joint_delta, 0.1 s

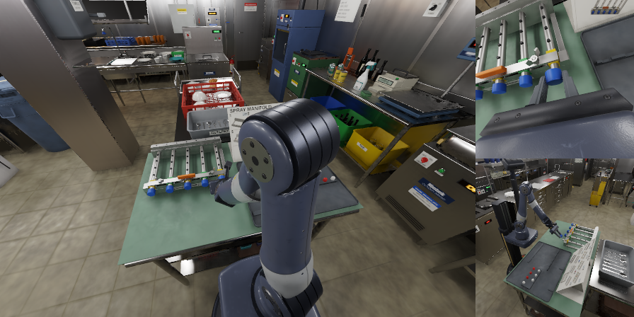R joints -23 22 125 -130 23 147, 476 107 88, 77 1 -64, 1 -100 0, 31. Torso joints 526. Base. Camera 21 136 656, 70 -16 -69, -22 -98 0

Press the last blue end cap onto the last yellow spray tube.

R501512501477508527469 B500500500
